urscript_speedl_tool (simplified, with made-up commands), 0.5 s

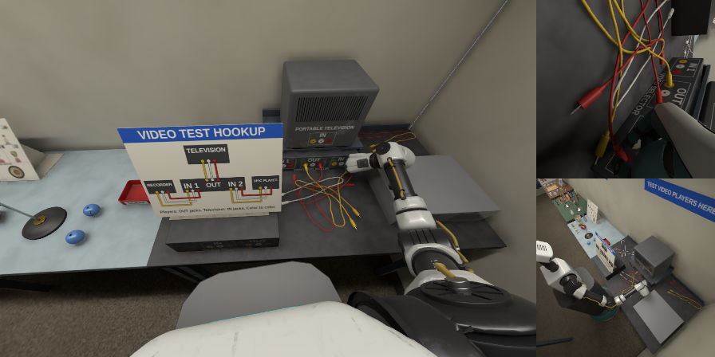R 376 616 539, 15 71 69, -97 25 -6, 0, tips 18 36 123, 16 58 126, 7 45 63, -10 43 55, -22 42 51. Base. Head -9 52. Camera 661, 0 80 60, 100 0 0

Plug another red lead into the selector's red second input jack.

speedl(in_tool([-0.001, 0.000, 0.001, 0.00, 0.00, 0.00]), a=5)
rq_move(255)
set_thumb([0.000, 0.000, 0.000])
set_index([0.000, 0.000, 0.000])
set_middle([0.000, 0.000, 0.000])
set_ring([0.000, 0.000, 0.000])
set_little([0.000, 0.000, 0.000])
set_base([0.000, 0.000, 0.000])
set_head([0.00, 0.00])
